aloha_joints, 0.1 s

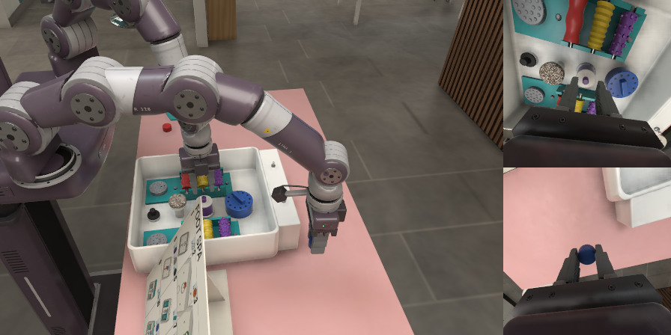R joints 12 68 6 55 0 52 -7, 593 -300 936, -1 1 -100, 9 100 1, 31. L joints -39 36 40 86 -1 18 -45, 354 -49 891, 1 0 -100, 100 9 1, 34. Torso joints 805. Base. Camera 380 -839 1637, 10 75 -66, 99 -13 0
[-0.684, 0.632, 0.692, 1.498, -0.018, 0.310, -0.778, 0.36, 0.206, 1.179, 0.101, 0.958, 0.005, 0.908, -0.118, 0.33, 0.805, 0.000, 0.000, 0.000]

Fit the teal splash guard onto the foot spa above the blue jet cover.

[-0.631, 0.531, 0.708, 1.590, -0.017, 0.306, -0.797, 0.36, 0.206, 1.179, 0.101, 0.958, 0.005, 0.907, -0.117, 0.25, 0.805, 0.000, 0.000, 0.000]
